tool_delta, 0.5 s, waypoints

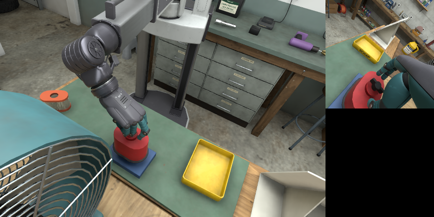R -32 451 352, 0 100 1, 90 0 -43, 55, tips 15 13 122, 24 83 123, 6 83 123, -9 32 78, -18 32 70. Camera 610, 9 71 70, 99 -13 0

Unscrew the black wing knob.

R501500501500499571501t500500500i500500500m500500500r500500500l500500501
